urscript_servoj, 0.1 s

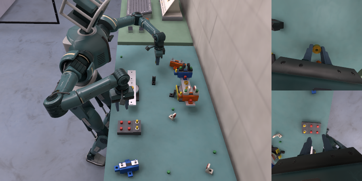R joints 140 78 -123 122 -72 99 101, 339 -341 223, -1 0 -100, -85 -53 1, 36. L joints 72 61 -76 111 -98 91 66, 420 275 70, 0 0 -100, -28 96 0, 26. Torso joints 406. Base. Camera 581 -1073 1110, -16 69 -70, 97 24 2
servoj([2.4470, 1.3527, -2.1383, 2.1272, -1.2584, 1.7355, 1.7606]) # right
rq_move(172) # right
servoj([1.2600, 1.0653, -1.3320, 1.9452, -1.7164, 1.5917, 1.1487]) # left
rq_move(194) # left
set_torso([0.406])
set_base([0.000, 0.000, 0.0000])

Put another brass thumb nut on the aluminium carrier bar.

servoj([1.2766, 0.9725, -1.3140, 2.0603, -1.7029, 1.6548, 1.4803]) # left
rq_move(255) # left
set_base([0.000, 0.000, 0.0002])
